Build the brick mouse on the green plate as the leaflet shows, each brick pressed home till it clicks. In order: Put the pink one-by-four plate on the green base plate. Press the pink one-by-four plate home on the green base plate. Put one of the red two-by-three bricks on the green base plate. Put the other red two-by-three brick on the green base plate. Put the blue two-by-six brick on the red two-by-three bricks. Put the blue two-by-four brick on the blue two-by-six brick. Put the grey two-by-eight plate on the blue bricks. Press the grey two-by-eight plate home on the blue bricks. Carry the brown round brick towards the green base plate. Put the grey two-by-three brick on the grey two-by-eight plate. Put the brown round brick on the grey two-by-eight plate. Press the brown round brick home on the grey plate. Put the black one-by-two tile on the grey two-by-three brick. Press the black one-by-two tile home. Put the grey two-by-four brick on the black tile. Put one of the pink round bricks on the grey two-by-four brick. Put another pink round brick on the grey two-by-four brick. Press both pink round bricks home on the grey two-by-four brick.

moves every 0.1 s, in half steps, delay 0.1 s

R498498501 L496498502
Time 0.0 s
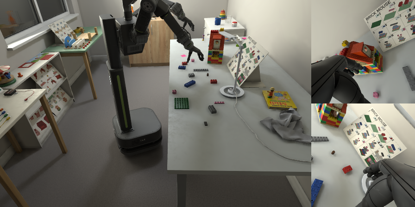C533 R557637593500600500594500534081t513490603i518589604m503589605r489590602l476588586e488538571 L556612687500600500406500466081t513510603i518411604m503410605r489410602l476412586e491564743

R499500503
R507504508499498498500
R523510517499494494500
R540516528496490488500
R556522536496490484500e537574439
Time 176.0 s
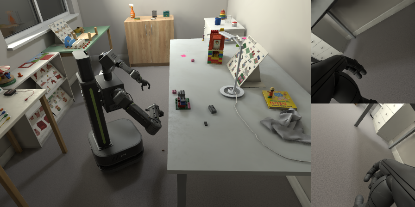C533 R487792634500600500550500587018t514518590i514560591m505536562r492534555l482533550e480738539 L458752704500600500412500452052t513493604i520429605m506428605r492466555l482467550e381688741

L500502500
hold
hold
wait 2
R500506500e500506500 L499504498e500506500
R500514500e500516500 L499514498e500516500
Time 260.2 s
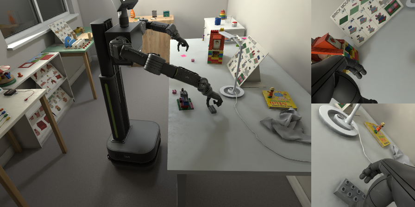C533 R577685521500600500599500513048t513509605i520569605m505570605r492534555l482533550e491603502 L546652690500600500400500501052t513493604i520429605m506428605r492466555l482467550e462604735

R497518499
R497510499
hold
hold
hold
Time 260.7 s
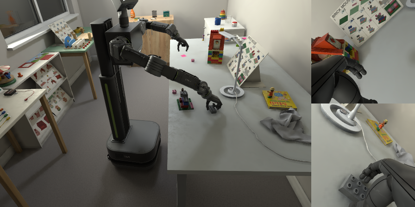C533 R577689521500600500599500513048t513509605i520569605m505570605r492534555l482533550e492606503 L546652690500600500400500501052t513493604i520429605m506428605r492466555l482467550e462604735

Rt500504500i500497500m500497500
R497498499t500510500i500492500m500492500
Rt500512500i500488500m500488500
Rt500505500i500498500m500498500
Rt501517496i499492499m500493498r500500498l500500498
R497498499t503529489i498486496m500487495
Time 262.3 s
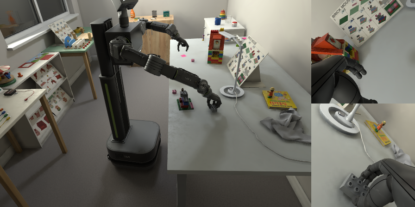C533 R577685520501600499599500513027t513521604i520560605m505560605r492534549l482534544e491604502 L546652690500600500400500501052t513493604i520429605m506428605r492466555l482467550e462604735

R498446501t501514496i499491498l500501499
R496460500t502520494i499489498m500490497r500501499
Rt502523492i499488497m499489496
R497494499t502524492i499487497r500501500
Rt502523492r500501500
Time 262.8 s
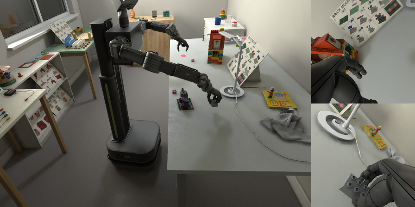C533 R577677520501600500599500513026t513521604i520559605m505560605r492535547l482535542e489600499 L546652690500600500400500501052t513493604i520429605m506428605r492466555l482467550e462604735

Ri499488497
R496494502t502521493i499489497m500490497
R483476507t502520494m500491497e493476492
R469454514500502500500t502519494i499490497
R452432521500504500500t502518495
R437420530501504502500t502517496i499491498m500492498
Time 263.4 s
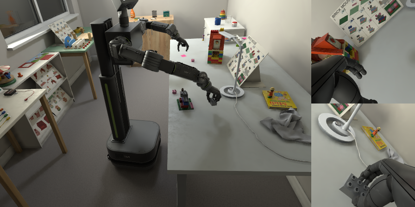C533 R575674521501600500599499513026t513521604i520559605m505560605r492536547l482535542e488596498 L546652690500600500400500501052t513493604i520429605m506428605r492466555l482467550e462603735

R415428541503506501500
R398448551503506501500
R385470557503508501500t501517495e440486464
R383486557501508502500t501516495i499492498m500493497e445496470
R390494553501508502500t501515496m500493498e456502478
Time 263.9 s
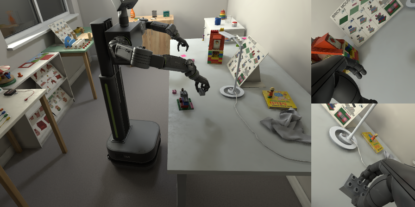C533 R554660532501600500600499507027t513520605i520559605m505560605r492536547l482535542e472588488 L546652690500600500400500501052t513493604i520429605m506428605r492466555l482467550e462604735

R403500548501506502500
R425506538t502520494i498490498m499491497
R446516527501502502500
R467518515
R486514508i499489497
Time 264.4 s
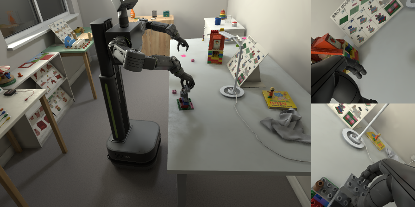C533 R537661540501600500600499504027t513521604i520560605m505560605r492536547l482535542e467590485 L546652690500600500400500501052t513493604i520429605m506428605r492466555l482467550e462604735

R495506503501500502500
hold
R497500499
hold
hold
R498504501
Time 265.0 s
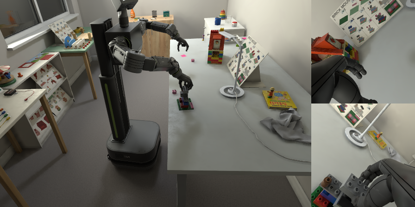C533 R536663541500600501600500503026t513521604i520559605m505560605r492536547l482535542e467591485 L546652690500600500400500501052t513493604i520429605m506428605r492466555l482467550e462604735

R496508502499498498500
R496512502
R498512501
R498510501
R498508501
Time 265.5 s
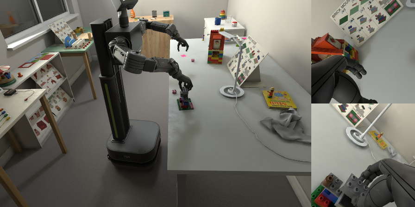C533 R536665541501600500600499504026t513521604i520559605m505560605r492536547l482535542e468592485 L546652690500600500400500501052t513493604i520429605m506428605r492466555l482467550e462604735

hold
hold
hold
R497504499
R497508499
R497510499
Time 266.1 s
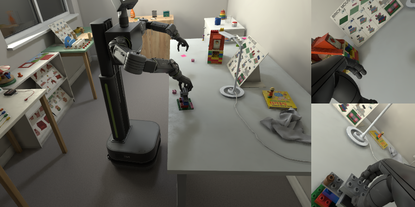C533 R536666541501600500600499504026t513521604i520559605m505560605r492536547l482535542e468593485 L546652690500600500400500501052t513493604i520429605m506428605r492466555l482467550e462604735

R498512501
R498514501t501521493m500491497
R497516499t501522493
R497514499i499489497
Rt503524492i499488497m500490497
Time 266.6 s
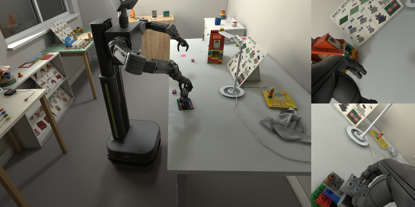C533 R536667542501600500600499504026t512520604i519559605m505559604r492536547l482535542e468594486 L546652690500600500400500501052t513493604i520429605m506428605r492466555l482467550e462604735

R497506499
R497500499t503525492
hold
hold
Rt502523492
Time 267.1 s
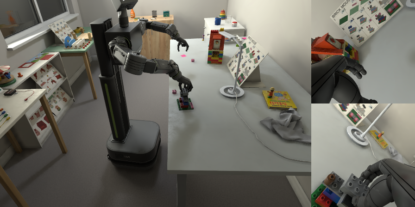C533 R536667542501600500600499504026t512521604i519559605m505559604r492536547l482535542e468594485 L546652690500600500400500501052t513493604i520429605m506428605r492466555l482467550e462604735

R497502499t502522493i499489497m500491497
Rt502521494
Rt501516496i500492498m500493498
R497500499t500505499i500497500m500498500
R497498499t500499500i500501500m500501500
R497496499t500499500m500501500
R498494501t500499500i500502500m500502500
R500484500t500498500i500502500m500502500
R497472504t500493500i500505500m500505500r500499501l500499501e501482502
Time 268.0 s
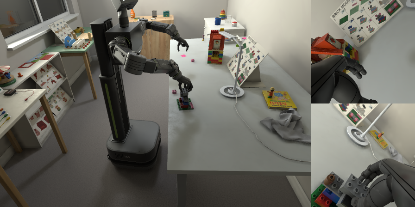C533 R536666542501600500600499504031t512518605i520562605m505562605r492536547l482535542e468594485 L546652690500600500400500501052t513493604i520429605m506428605r492466555l482467550e462604735

R490464524500504500500t500490500i500509500m500509500r500498503l501498502e510478506
R479464550500506500500t500492500i500506500m500506500r500498505l500499503e526480515
R467476586500512500500i500504500l500499503e558490532
R457486614500514500500i500501500l500499505
R450496634500518500500r500500502e619496581
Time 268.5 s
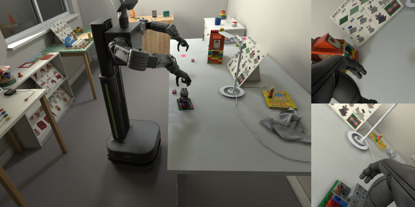C533 R532660552501600500600499499049t512508605i520570605m505570605r492534552l482533546e472590488 L546652690500600500400500501052t513493604i520429605m506428605r492466555l482467550e462605735

R447510638501518502500e633480612
R455540615501514502500r500500502e624478629
R467570586500510500500r500500502l500500501e602488627
R477578554500506500500e572506600
R486566533500504500500e547520570
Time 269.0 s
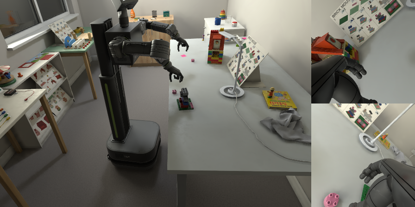C533 R523668577500600500599500488049t512508605i520570605m505570605r492534555l482532550e498588511 L546653690500600500400500501052t513493604i520429605m506428605r492466555l482467550e462604735

R490542515
hold
hold
hold
hold
R497520499500498500500
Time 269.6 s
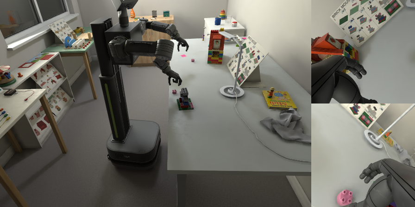C533 R521675580500600500599500487049t512508605i520570605m505570605r492534555l482532550e504591520 L546652690500600500400500501052t513493604i520429605m506428605r492466555l482467550e462603735

R497542499500496500500
R497554499500494500500
R496552497500494500500e505536509
R496546497e505528509
R498538496
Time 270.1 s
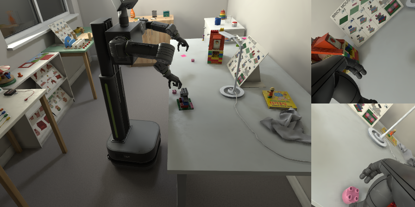C533 R521683580500600500599500490049t512508605i520570605m505570605r492534555l482532550e505597520 L546652690500600500400500501052t513493604i520429605m506428605r492466555l482467550e462604735

R499526498
R499518498
R499512498
hold
R497500499
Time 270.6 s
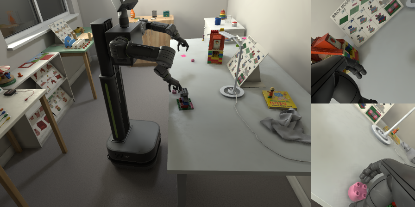C533 R521689580500600500600500490049t512508605i520570605m505570605r492534555l482532550e505601522 L546652690500600500400500501052t513493604i520429605m506428605r492466555l482467550e462604735

hold
hold
Rt500503500i500497500m500497500
Rt500508500i500491500m500492500
Rt500512500i500489500m500489500
Rt500504500i500498500m500499500
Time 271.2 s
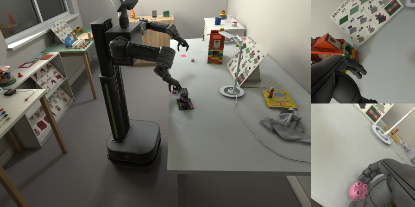C533 R521690580500600500600500490035t512515605i520562605m505562605r492534555l482532550e505601522 L546652690500600500400500501052t513493604i520429605m506428605r492466555l482467550e462604735

Rt501513498i499494499m500495499r500500499l501501498
Rt500502500i500497500m500497500r500500501l501500500
Rt501504499i500497500m500497500r500500501
Rt501514496i499492498m500494498r500501498l500500499
Rt503526491i499488497m500489496r500500497l500500498
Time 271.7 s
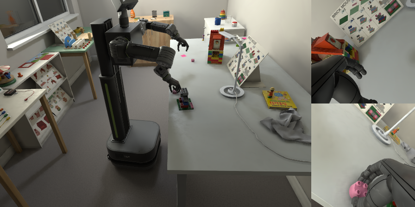C533 R521690580500600500600500490028t513520604i520560605m505560605r492534556l483533550e505601522 L546652690500600500400500501052t513493604i520429605m506428605r492466555l482467550e462604735

Rt502524492
Ri499487496m500488496r500500498l500500498
Rt502521493m500489496r500500498
R499496498t502519494i498489497m500490497r500500498l501500498
R499490498t501516495i498491498m500492498r500500498l501501498
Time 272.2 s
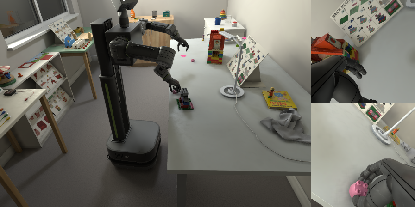C533 R521690580500600500600500490025t513521604i521558605m505559605r492534551l482533547e505601522 L546652690500600500400500501052t513493604i520429605m506428605r492466555l482467550e462604735

R497480499t501514497i499492499m500494499r500500498
R496470497t501511498i499493499m500495499r500500498l500500498
R496460497t501509498i499494499r500501498l500500498
R497450499t501507499i499496499m500496499e497458495
R499446498t501505499i499497499m500498499l500501500
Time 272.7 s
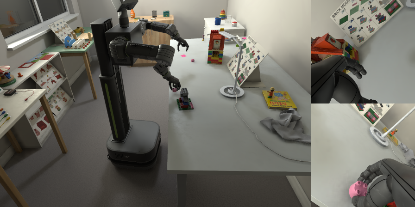C533 R521684580500600500600500491026t513520604i520559605m505559605r492534548l483533544e505598520 L546652690500600500400500501052t513493604i520429605m506428605r492466555l482467550e462604735

R497460499t500505499r499501500
Rt500505499
Rt500509498i500496499m500497499
R499498498t501513497i499494499m500495499
Rt501514496i499493498m500494498r500501499
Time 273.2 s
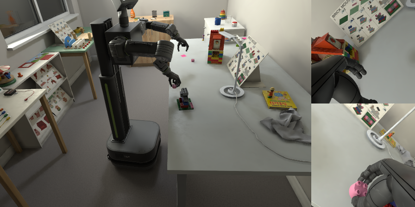C533 R521678580500600500600500490027t513520604i520559605m505559605r491535548l482534544e504592519 L546652690500600500400500501052t513493604i520429605m506428605r492466555l482467550e462604735

R498494496l500501499
R501472490t501513497
R505444479500502500500e480452475
R510412463500504500500t501515496i499492499m500493498r500500499e462424459
R516396446500506500500t501516496e442412443
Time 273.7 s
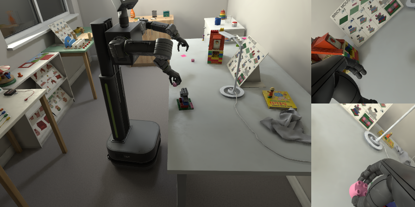C533 R522672578500600500599500490026t513521604i520559605m505559605r491536547l482535543e502589517 L546653690500600500400500501052t513493604i520429605m506428605r492466555l482467550e462604735

R525414416500510500500t501515496e422428424
R535444388500514500500t501514496m500494498e409456411
R540472367501518502500t501512497i499493498e398500400
R541486362501518502500t501510498i499494499m500495499e394538400
R538492368500516500500t501509498m500496499e402556415
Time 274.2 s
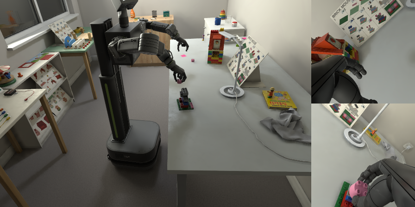C533 R529657556499600501598501481026t513521604i520559605m505559605r491536547l482535543e485576500 L546652690500600500400500501052t513493604i520429605m506428605r492466555l482467550e462604735

R532496383498514501500i499495499e418552437
R523504408497512499500t501508499
R517514434499510498500t500507499
R510516463i500496499m500497499e483526489
R505512484t500507498e495524496
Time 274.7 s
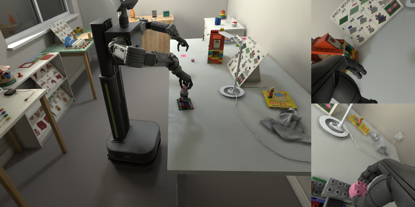C533 R536658535499600501596501471026t513520605i520559605m505559605r491536547l482535543e469586486 L546652690500600500400500501052t513493604i520429605m506428605r492466555l482467550e462604735

R500506496t501506498i500497499m500498499r500500501e499516498
Rt501506499l500499501e503508501
Rt501509498i499496499m500497499
R498498501500500500500t501514497i499493499m500494499
Rt501517496i499492498m500493498
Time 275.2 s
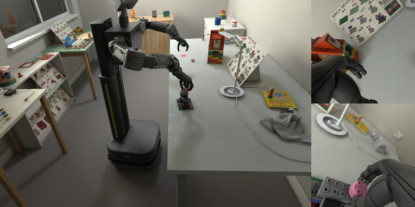C533 R536659534499600500596501471026t513520604i520559605m505559605r491536548l482534544e468589486 L546652690500600500400500501052t513493604i520429605m506428605r492466555l482467550e462603735

Rt501516496r500500499l500501499
R497502499499500498500t501514497i499491498
R496506500t501512497i499493498
R496508500499498498500t501510498i499494499m500495499
R496508500t501509498
